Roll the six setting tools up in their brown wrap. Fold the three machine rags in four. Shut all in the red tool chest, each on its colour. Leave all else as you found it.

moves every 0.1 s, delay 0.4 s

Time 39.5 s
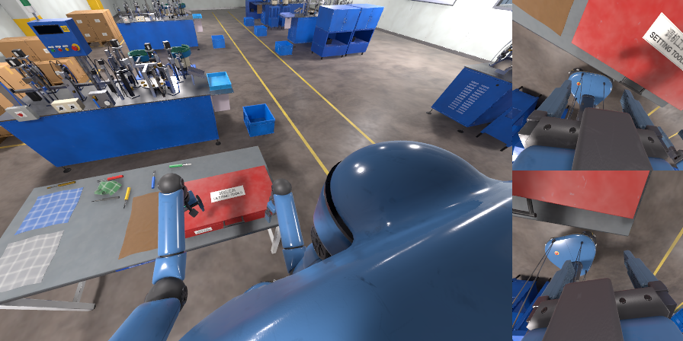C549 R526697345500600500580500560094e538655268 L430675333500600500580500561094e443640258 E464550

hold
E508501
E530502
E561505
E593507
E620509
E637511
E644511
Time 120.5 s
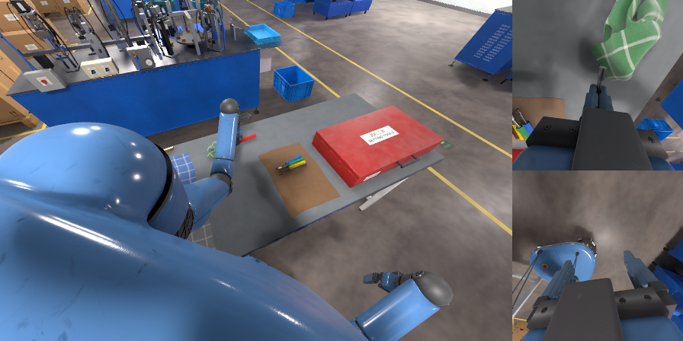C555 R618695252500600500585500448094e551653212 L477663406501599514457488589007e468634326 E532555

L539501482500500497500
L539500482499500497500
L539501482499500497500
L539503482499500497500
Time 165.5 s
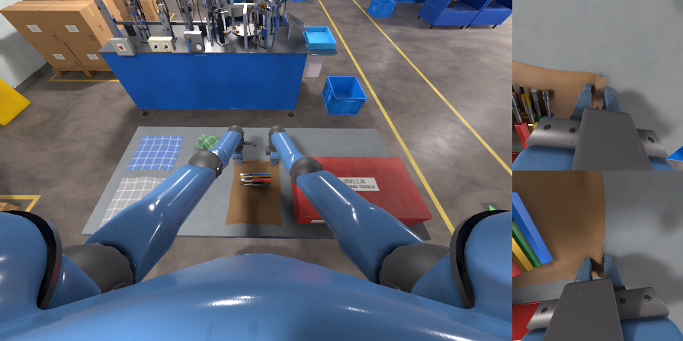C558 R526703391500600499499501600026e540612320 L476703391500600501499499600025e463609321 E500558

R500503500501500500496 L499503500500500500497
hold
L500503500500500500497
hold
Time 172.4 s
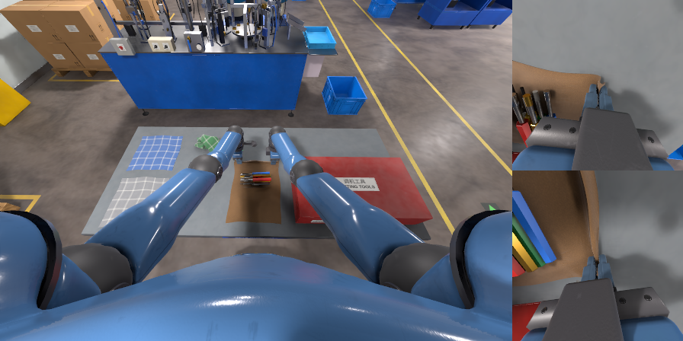C558 R526703391500600500499500600005e541614318 L476703391501600501499499600003e463611320 E500558

Le500502501
hold
hold
hold
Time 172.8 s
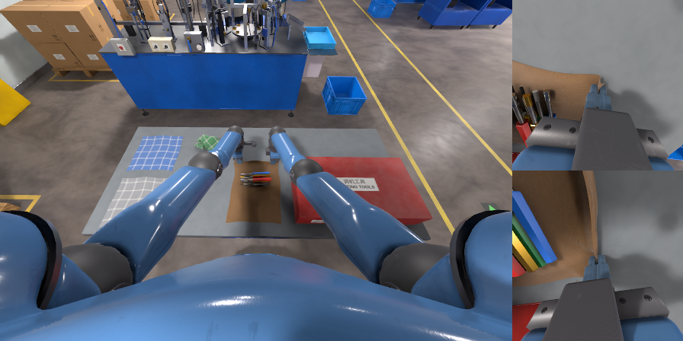C558 R526703391500600500499500600004e541614319 L476703391500600501499499600004e463609321 E500558

hold
hold
hold
R501499500500500499500 L499500500
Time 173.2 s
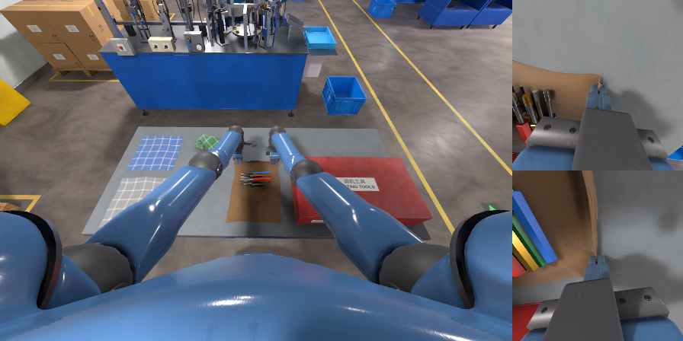C558 R526703391500600501499499600003e541614319 L476703391500600501499499600003e463609321 E500558

R501495500501500499500 L499495499501500500500
R501489499502500499500 L499489497502500500500
R501485496503500499500 L499485494503500501500
R501484495505500500500 L499483493504500501500
R501485494505500500500 L499484492505500500500
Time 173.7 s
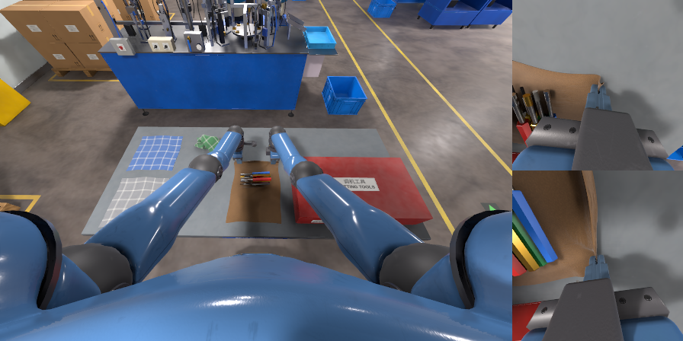C558 R526702390500600501499499600003e541615317 L476703391500600501499499600003e463610319 E500558

R501486493505501499500 L499486492506500500500
R500487491506501499500 L499487491506500501500
R499488489507500500500 L499488490507500501500
R500489488507500500500 L499489488507500500500
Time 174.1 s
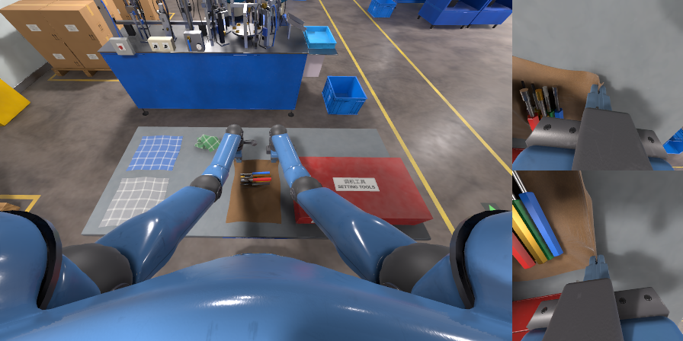C558 R526696389500600507499493600003e542625309 L476696389500600506499494600003e461624309 E500558

R501490487507500500500 L500490486507500500500
R500492487508500500500 L500492486507500500500
R500494487508500500500 L500493486508500500500
R500495486508500500500 L500494486508500500500
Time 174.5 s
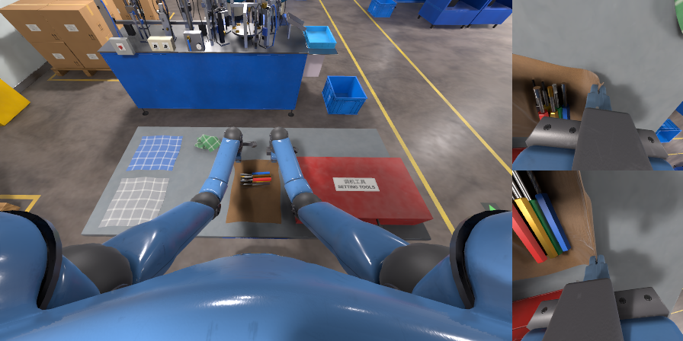C558 R526690384501599516500484599003e543634298 L476691384500599516499484599003e460634298 E500558

R500496485507500500500 L500496486508500501500
R500497485507500499500 L500497486508500501500
R500498485508500499500 L500499486508500500500
R500500486509500500500 L500500485508500500500
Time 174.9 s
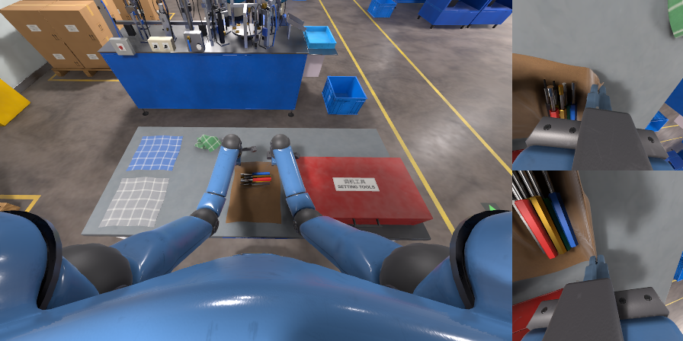C558 R526687379501596528500472596003e545641287 L476687378500596528499472596003e458641287 E500558

R500502486509500500500 L500502484509500500500
R500503485508500500500 L499503484509500500500
R500503485508500500500 L499503485508500500500
R500504486509500500500 L500503486508500500500
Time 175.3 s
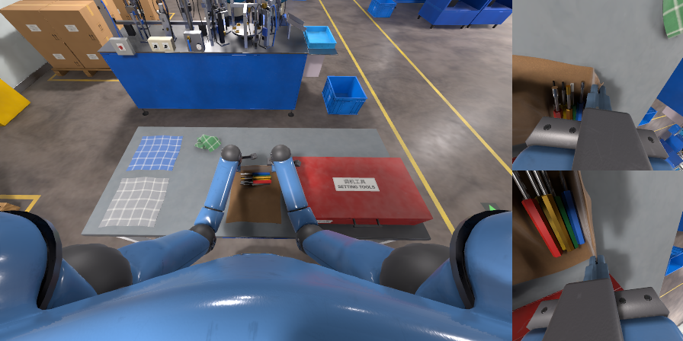C558 R526686372501592539500461592003e547646276 L476686372500592539499461592003e456646275 E500558

R500505486509500500500 L500505487508500500500
R500506486508500500500 L499506488508500500500
R500507487507500500500 L500506488508500500500
R501506489507500500500 L500506489507499500500
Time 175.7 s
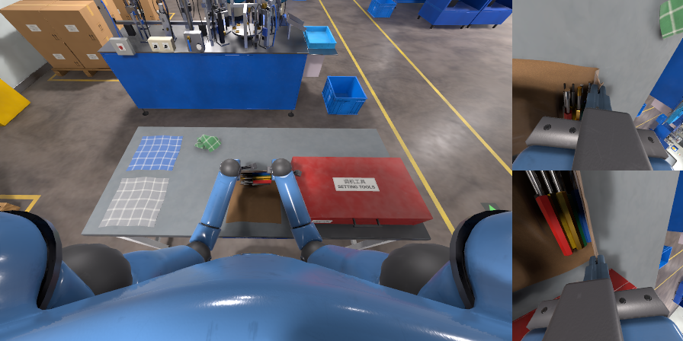C558 R526687366501586550500450586003e550650263 L476687365500586551499449586003e454650262 E500558

R501505492505500500500 L500505492505500500500
R500503495504500500500 L500503494504500500500
R500501497
R500500499
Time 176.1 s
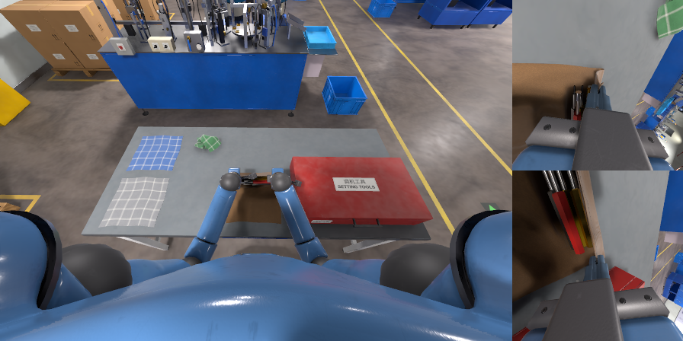C558 R526690360501580560500440580003e554652252 L476690359499580560499440580003e450652251 E500558

hold
hold
hold
hold
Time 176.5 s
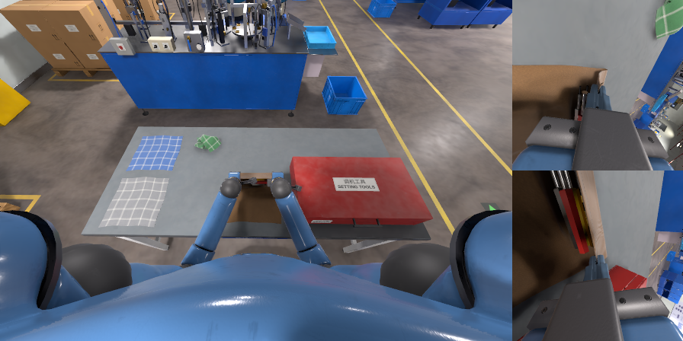C558 R526691358501577564500436577003e556652246 L476691357499577564499436577003e449652246 E500558

hold
R500500498 L499501497501500500500
R500500495501501498500 L499501495
R500501493502502497500 L499502493502500500500
R501501493502502497500 L499502492503500500500
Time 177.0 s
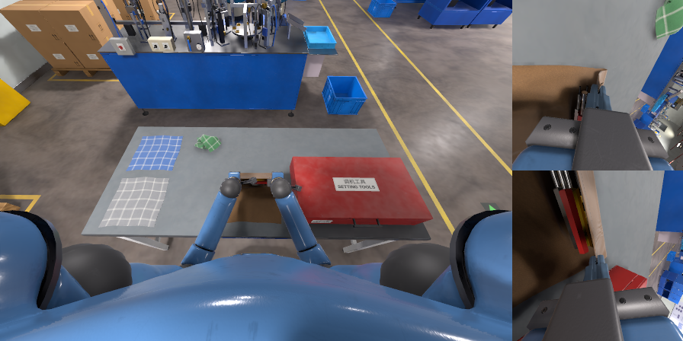C558 R526691358501577564500436577003e556652246 L476691357499577564499436577003e449652246 E500558

R500502493502502497500 L499503491
R500503493502502497500 L499504492502500500500
R501505493502503497500 L499504493
R501505493502503497500 L500505493502500501500
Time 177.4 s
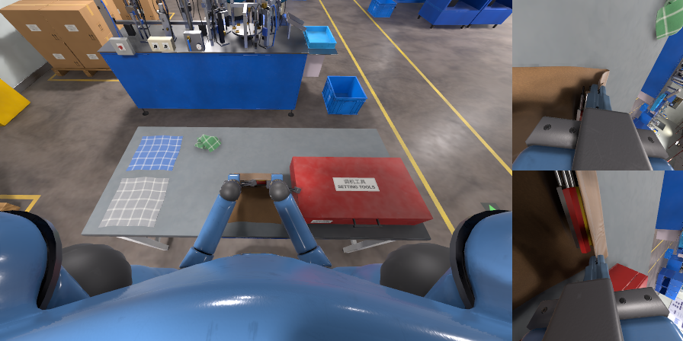C558 R526691356504576565499435576003e556652245 L476692355500576566499434576003e448652243 E500558

R500505493502502497500 L500505494503500500500
R500506494502502498500 L500506494503500500500
R500507495502502498500 L500506495502500500500
R501507495502502498500 L500505496502500500500
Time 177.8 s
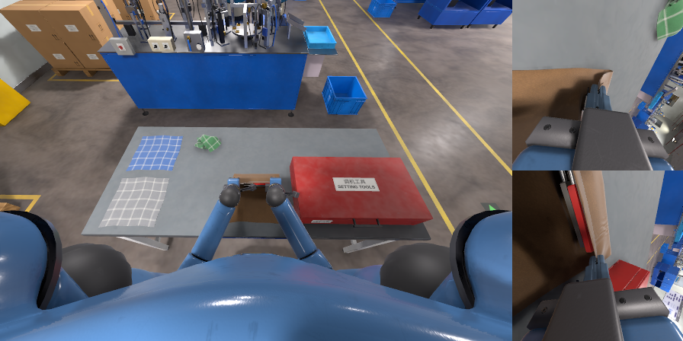C558 R526693353510573567499432574003e557652243 L476693352500574568499432574003e446652239 E500558

R501507496501502498500 L500504497
R502507497 L500504498
R501506498499501499500
R501504500 L499501501
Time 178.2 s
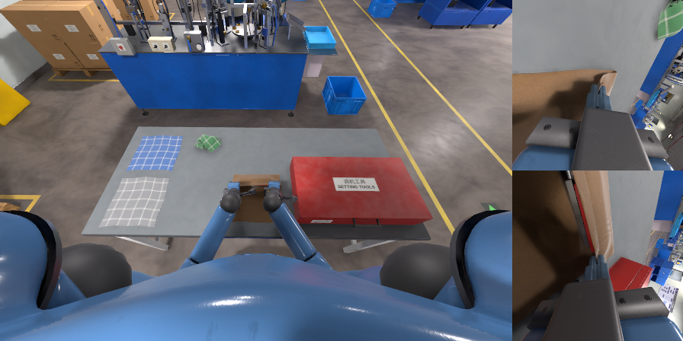C558 R526695351514570570499429571003e558652242 L476696350500571570499430571003e444652236 E500558

R501501500499500499500
hold
hold
hold
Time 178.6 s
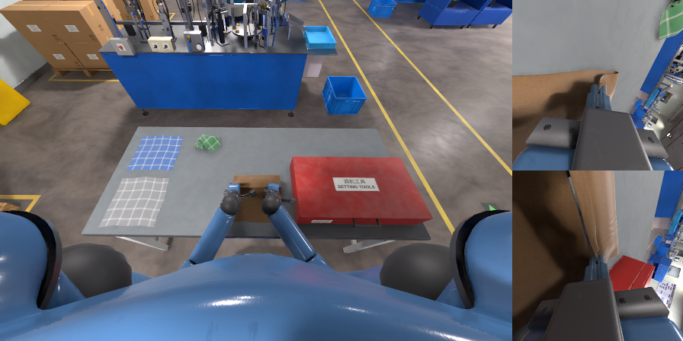C558 R526697349517569570500429570003e559652241 L476697349500571571499429571003e444651235 E500558

hold
hold
R500500500500500500500
hold
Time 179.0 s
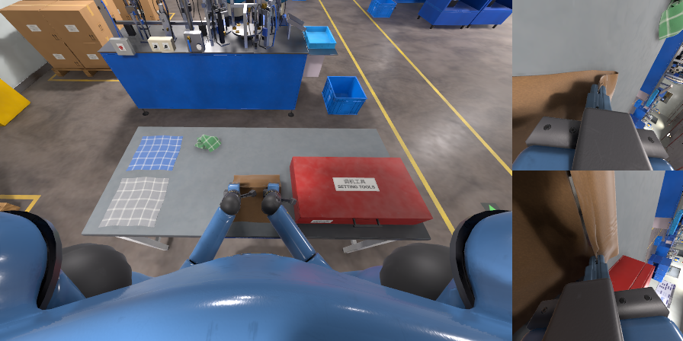C558 R526697349517569570499429570003e559652241 L476697349500571571499429571003e444651235 E500558

hold
hold
R500500500500500500522 L500500500501500500521
hold
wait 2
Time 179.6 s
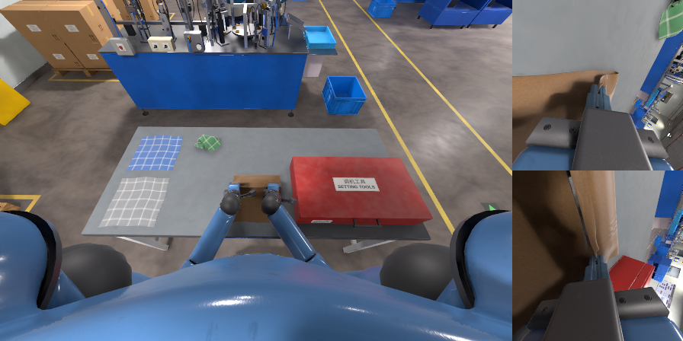C558 R526697349517569570499429570003e559652241 L476697349500571571499429571003e444651235 E500558

hold
hold
hold
hold
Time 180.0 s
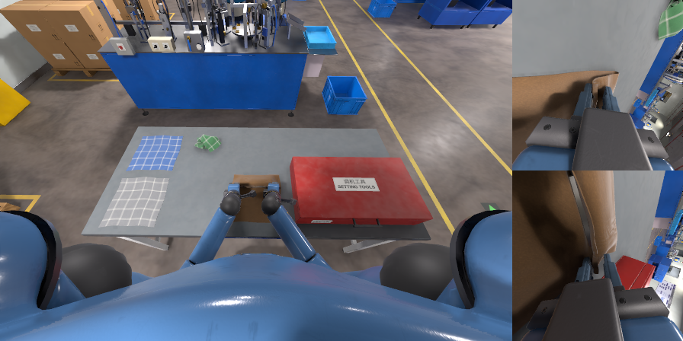C558 R526697349517569570499429570025e559652241 L476697349500570571499429570024e444651234 E500558

hold
hold
hold
hold
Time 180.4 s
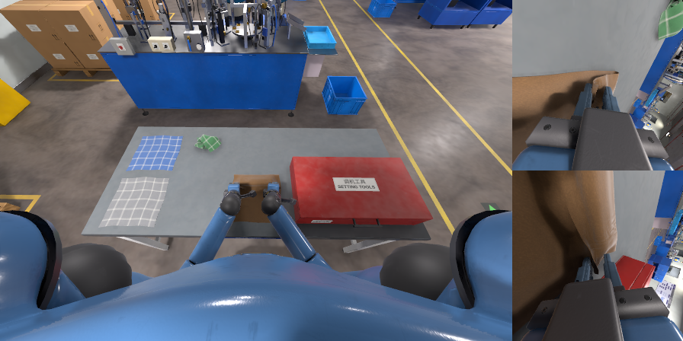C558 R526697349517569570499429570025e559652241 L476697349500570571499429570024e443651234 E500558

hold
R498495493498500500500 L500494493498500500504
R496489486497499501505 L499489485497500501503
R496486480495498501500 L499487480495500501500
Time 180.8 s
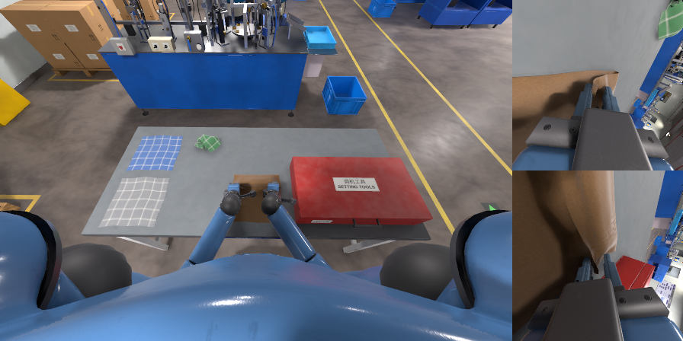C558 R526697349517569570499429570025e559652241 L476697349500570571499429570024e443651234 E500558

R496486476493499502503 L499486477493500500500
R497490476491499502500 L499489476491500500500
R498493478489499502500 L499493477488500500500
R498495479487499502500 L499495479487500500500
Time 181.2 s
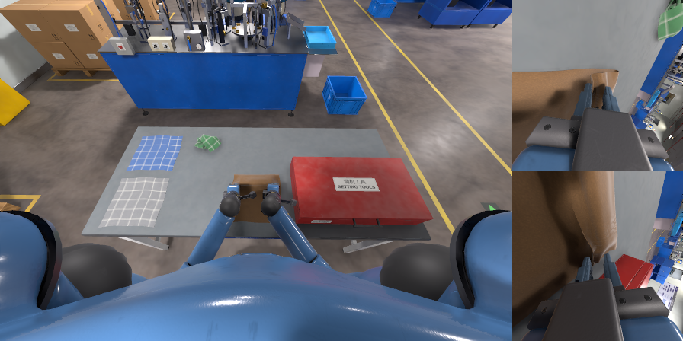C558 R525694345515572568499431573025e560652239 L476694344499572569500431572024e442651232 E500558

R499496480486499502500 L498496480487500500500
R499497480487499502500 L498497480487500500500
R499498480487499502500 L499497480487499500503
R500499480487499502505 L499497480487499500500
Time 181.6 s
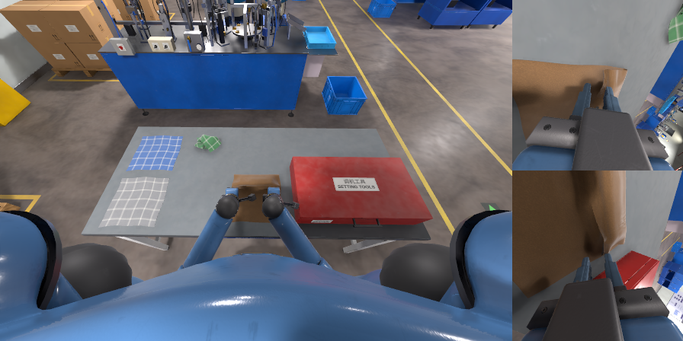C558 R524689335512581557500443582028e562651237 L476690334500582557499443582027e441651230 E500558

R500499481487499503500 L499498481487500500500
R499501481487499503500 L499500481487500500500
R499503481487499502500 L500502480487500500500
R500504481487499502500 L500505480486500500500
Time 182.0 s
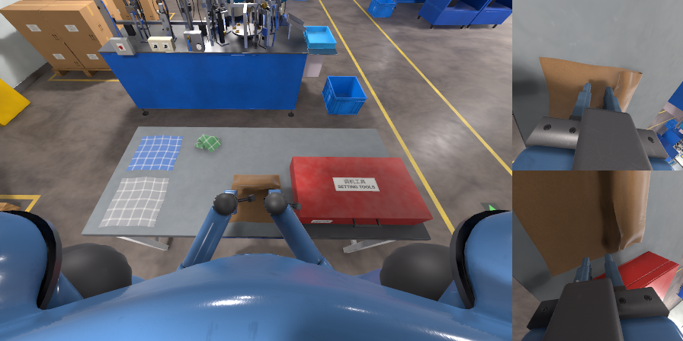C558 R523688326508591540499460592028e561652237 L475688325499592540499460592027e441651231 E500558

R499505481487500502500 L499506481487500500500
R499507482488500502500 L499507483488500500500
R499508485489500502500 L499507485489500500500
R499508488492500502500 L499506488492500500500
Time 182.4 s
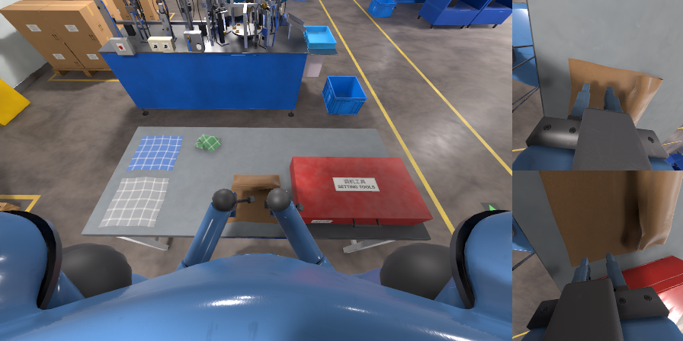C558 R523689317504598521499479598033e560652238 L475689316500598521499479598030e443651233 E500558

R499505492495500501503 L499505491494500500500
R500502495497500500500
L500501499
R500500500
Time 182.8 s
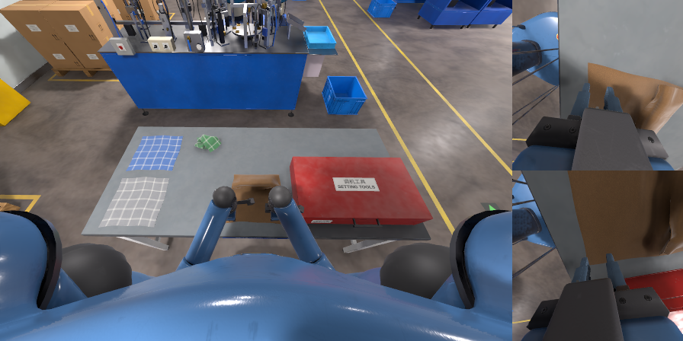C558 R523692310501600504499496600033e559652239 L474692309500600504499496600030e444652235 E500558

R500500501500500500494
hold
R500500500
R500500500500500500504
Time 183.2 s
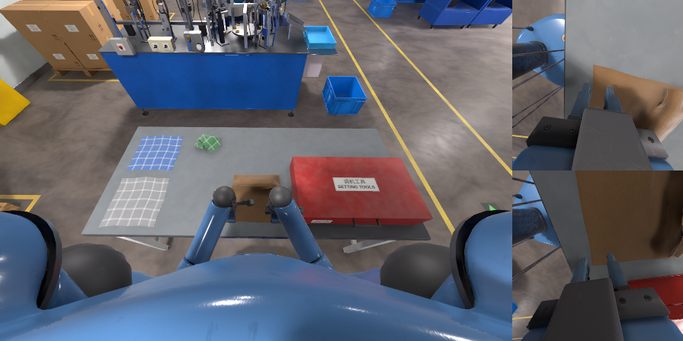C558 R523693308501600500499500600036e559652239 L474693307500600500499500600030e444652235 E500558

R500500499500500500514
hold
R500500500500500500492
R501503500500500500493 L500503500
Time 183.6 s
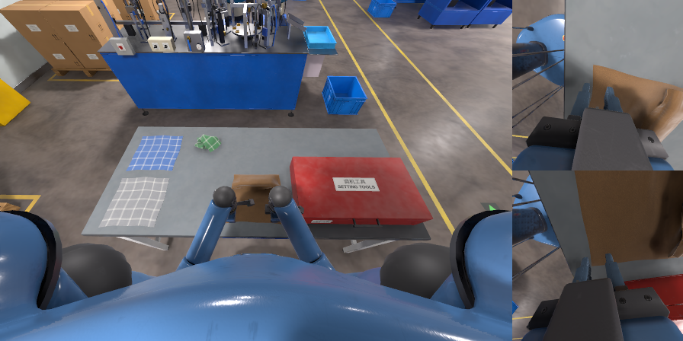C558 R523693308501600500499500600030e559652240 L474693307500600500499500600030e444652235 E500558

R501507499 L500507500
R501510498 L500511500
R502512497500500501493 L500513500
R502512497 L500513500
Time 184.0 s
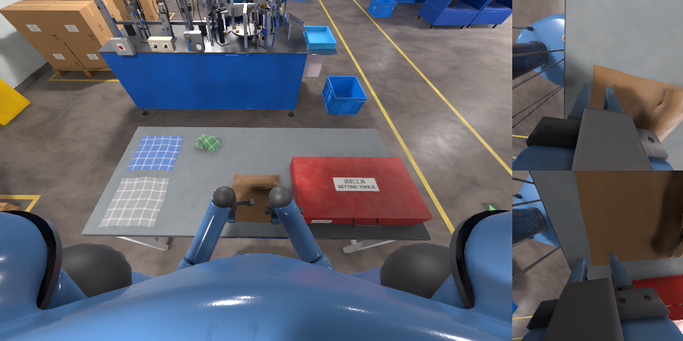C558 R523693308501600500499500600044e559652239 L474693307500600500499500600030e444652235 E500558

R501511498 L500511500
R500508498 L500508500
R500505499 L500505500
R500503499 L500502500
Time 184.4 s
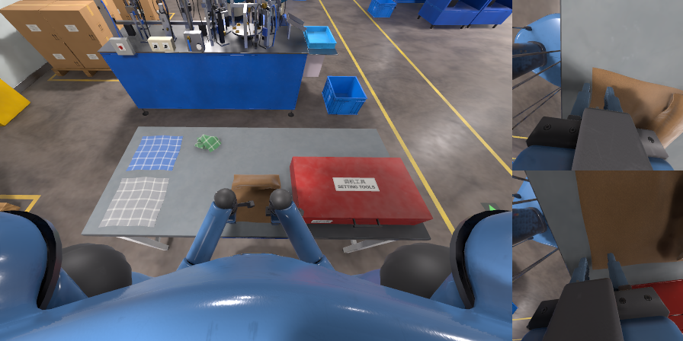C558 R523698307500600500499500600037e560652238 L474698307500600500499500600030e444651235 E500558

hold
hold
hold
L501501500
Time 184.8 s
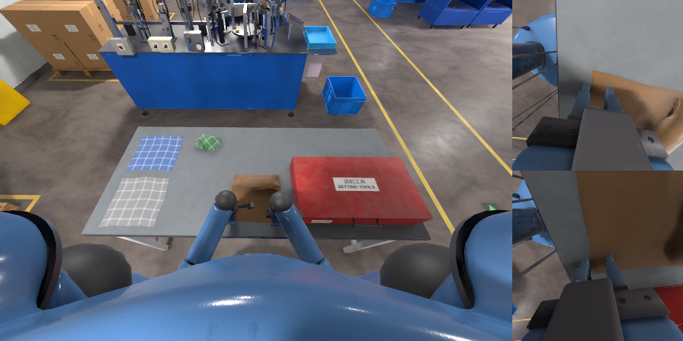C558 R524702306500600500499500600030e561652237 L474702307500600500499500600030e444651234 E500558

R500501500 L500502500
R500502500 L500502500
R500503500 L500502500
R500503500 L500502500
R500502500 L500503500
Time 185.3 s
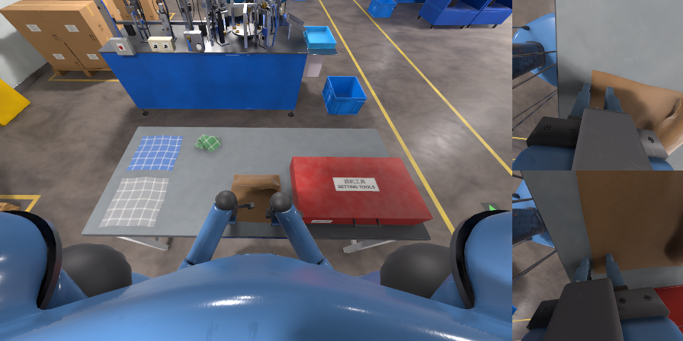C558 R523702306500600500499500600030e561651236 L475702307500600500499500600030e444651234 E500558

R500502500 L500503500
R500503500 L500503499
R500503500500500500500
hold
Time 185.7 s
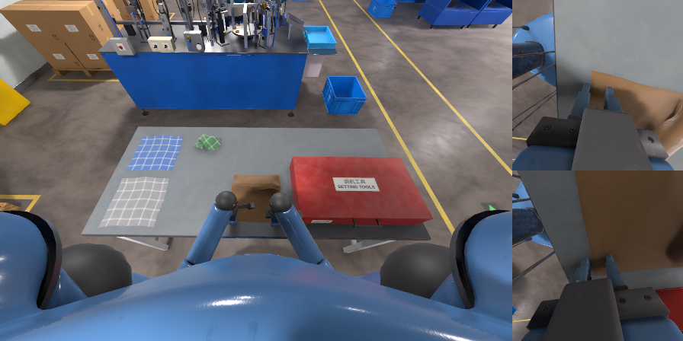C558 R523703306500600500499500600030e561651236 L474703307500600500499500600030e444651234 E500558

R501502500500500500496 L500503500499500500497
R501502501 L500503501499500500497
R500502502499500500492 L500503502499500500493
R500502502
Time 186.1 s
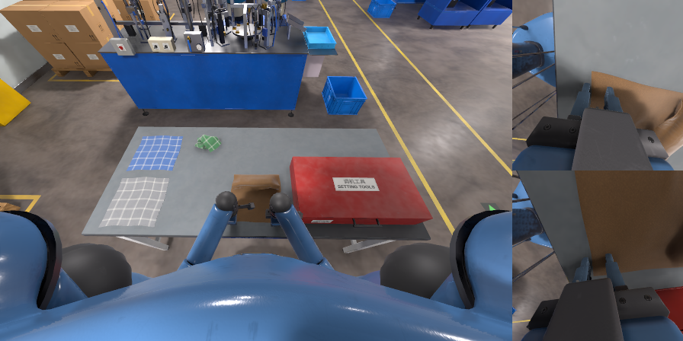C558 R523703307500600501499499600030e561651237 L474703308500600501499499600030e444651234 E500558

R500503502499500500497 L500502501499500500496
R500503502 L499502502
R500502502500500500496 L499503502499500500497
R500502503 L500503502
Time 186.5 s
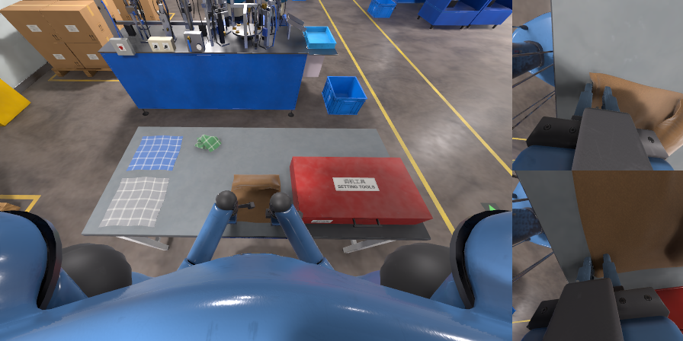C558 R523703307500600501499499600022e561652237 L475703308500600501499499600022e444651235 E500558

R500502502499500500496 L500503502500500500496
R500502503 L500502502
R500503503500500500497 L500502502499500500497
L500502503
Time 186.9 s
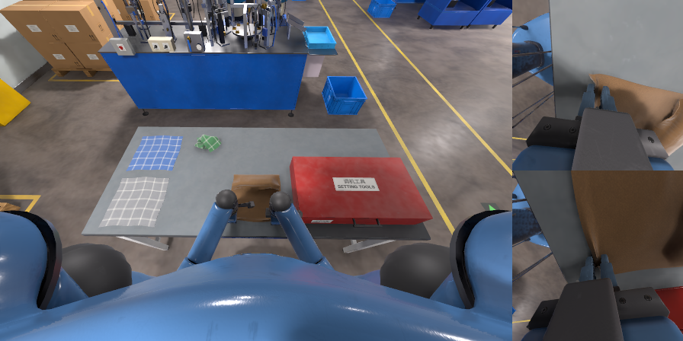C558 R523703308500600501499499600015e560652237 L474703309500600500499500600015e444652236 E500558

R500502502500500500497 L500503502500500500497
L500503502
R500502502499500500497 L499502502
R500503503 L499502503
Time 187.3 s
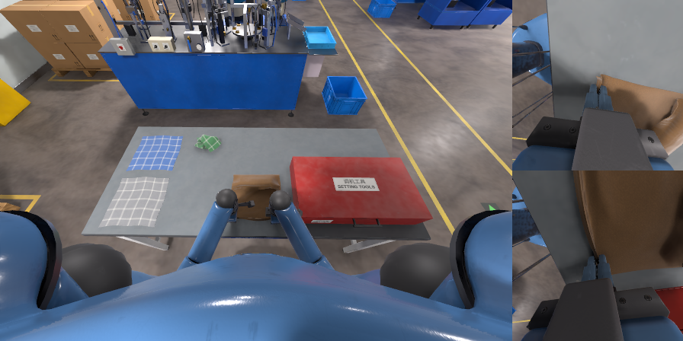C558 R523703309500600501499499600008e560652238 L475703310500600500499500600006e445652236 E500558

L500503503499500500497
R501502501
hold
L500502500
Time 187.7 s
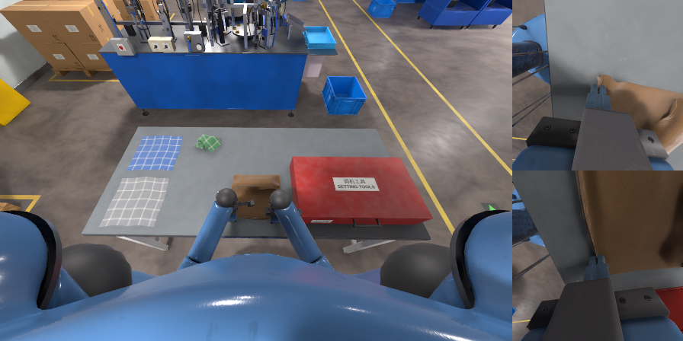C558 R523703310500600500500500600003e560652239 L474703310500600501499499600003e445652237 E500558

R500503500
hold
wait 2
R500497502 L500497501
R501491505 L501491503
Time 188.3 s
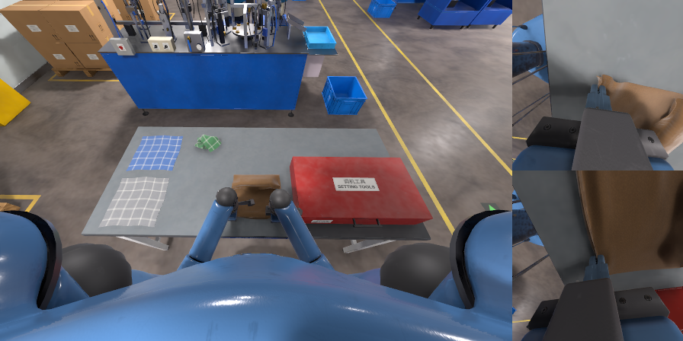C558 R523703310500600500500500600003e559652239 L475703311500600500498500600002e445652238 E500558

R501484508 L501485505
R501480509500499500500 L501480505501501501500
R501478510501499500500 L501478506502501501500
R500478510503500500500 L501478508503500500500
R500479511504500500500 L500479511504500500500
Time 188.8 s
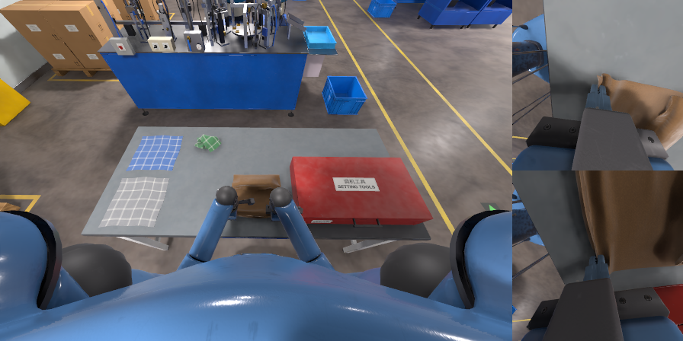C558 R524700311500600500499500600003e559652240 L475700311500600500499500600002e445652238 E500558

R500479512504500500500 L500479513504500500500
R500479513505500501500 L500479514505500499500
R501481514507500501500 L500480515506500499500
R500482514507500501500 L500481516507500499500
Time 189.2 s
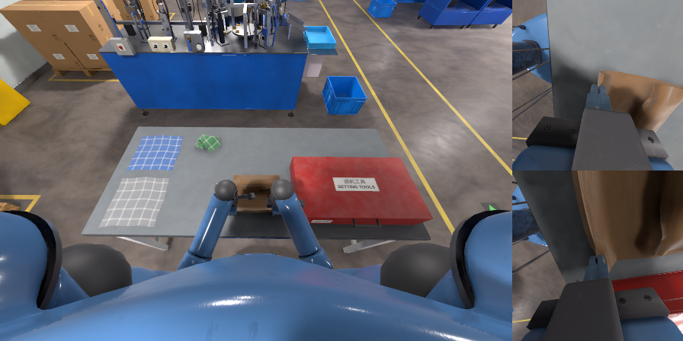C558 R524691316500600503499497600003e557652244 L475691315500600504499496600002e447652241 E500558

R499483515507500500500 L499482517508500499500
R499483518507500500500 L499483517507500500500
R499483519506500500500 L500483518506500501500
R500484520505500499500 L500484520505500501500
